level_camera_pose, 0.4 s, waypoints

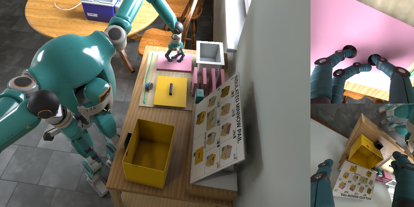R -209 719 442, 28 95 14, -46 0 89, 126, tips 0 -75 146, 12 74 147, -12 74 147. L 127 1094 1268, 0 100 0, -98 0 -20, 19, tips 0 29 145, 12 -27 146, -12 12 128. Base. Camera 1942, 0 77 64, 100 0 0
R448680360528595514454500589126t500500500i500500500m500500500 L532773567500600500402500480019t500500500i500500500m500500500 B500500500

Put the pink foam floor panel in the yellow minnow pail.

L532773567500600500402500480003t500488500i500510501
